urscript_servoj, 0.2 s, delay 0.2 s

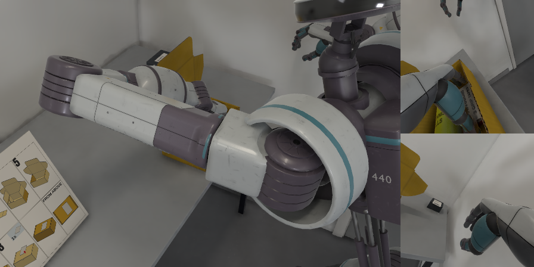R joints 53 118 -68 128 -55 -24 152, 514 -570 1026, 51 1 -86, 86 2 51, 31, tips 21 32 153, 30 84 155, 6 84 154. L joints 118 22 -122 115 47 -30 44, 548 -139 849, 7 1 -100, -28 96 -1, 119, tips 21 15 151, 29 -131 153, 6 -131 154. Torso joints 473. Base. Camera -192 718 1810, 52 -56 -65, -71 -71 4
servoj([0.9212, 2.0629, -1.1897, 2.2368, -0.9632, -0.4164, 2.6598]) # right
rq_move(188) # right
set_thumb([0.021, 0.032, 0.153]) # right
set_index([0.030, 0.084, 0.155]) # right
set_middle([0.006, 0.084, 0.154]) # right
servoj([2.0528, 0.3844, -2.1238, 2.0113, 0.8145, -0.5314, 0.7662]) # left
rq_move(0) # left
set_thumb([0.021, 0.015, 0.151]) # left
set_index([0.029, -0.131, 0.153]) # left
set_middle([0.006, -0.131, 0.154]) # left
set_torso([0.473])
set_base([0.000, 0.000, 0.0000])

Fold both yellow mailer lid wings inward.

servoj([0.9219, 2.0630, -1.1907, 2.2368, -0.9645, -0.4164, 2.6607]) # right
set_thumb([0.021, 0.033, 0.153]) # right
set_middle([0.006, 0.084, 0.155]) # right
servoj([2.1004, 0.3881, -2.1153, 2.0366, 0.8682, -0.5369, 0.7543]) # left
set_thumb([0.021, 0.015, 0.152]) # left
set_index([0.029, -0.132, 0.152]) # left
set_middle([0.006, -0.132, 0.154]) # left
set_base([0.000, 0.000, 0.0001])
